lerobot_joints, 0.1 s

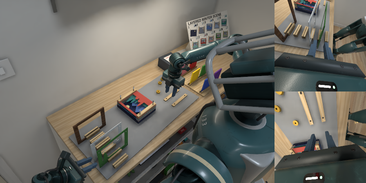R joints 104 53 -108 115 -86 80 -27, 412 -219 919, 1 0 -100, -100 4 -1, 34. L joints 58 78 -76 86 -31 76 -104, 406 325 903, -2 -88 -48, -100 3 -1, 23. Torso joints 363. Base. Camera 10 515 1694, 48 -55 -69, -73 -68 3
{"right_j1.pos": 103.5, "right_j2.pos": 53.4, "right_j3.pos": -108.3, "right_j4.pos": 115.2, "right_j5.pos": -86.1, "right_j6.pos": 79.5, "right_j7.pos": -27.4, "right_grip.pos": 31, "left_j1.pos": 58.3, "left_j2.pos": 77.6, "left_j3.pos": -76.5, "left_j4.pos": 85.6, "left_j5.pos": -31.4, "left_j6.pos": 75.7, "left_j7.pos": -103.6, "left_grip.pos": 21, "t1.pos": 362.7, "forward.pos": 0.0, "left.pos": 0.0, "turn_left.pos": 0.0}

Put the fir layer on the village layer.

{"right_j1.pos": 103.4, "right_j2.pos": 60.6, "right_j3.pos": -108.7, "right_j4.pos": 117.5, "right_j5.pos": -87.6, "right_j6.pos": 80.3, "right_j7.pos": -32.5, "right_grip.pos": 31, "left_j1.pos": 58.3, "left_j2.pos": 77.5, "left_j3.pos": -76.5, "left_j4.pos": 85.6, "left_j5.pos": -31.4, "left_j6.pos": 75.7, "left_j7.pos": -103.7, "left_grip.pos": 21, "t1.pos": 364.0, "forward.pos": 0.0, "left.pos": 0.0, "turn_left.pos": 0.0}
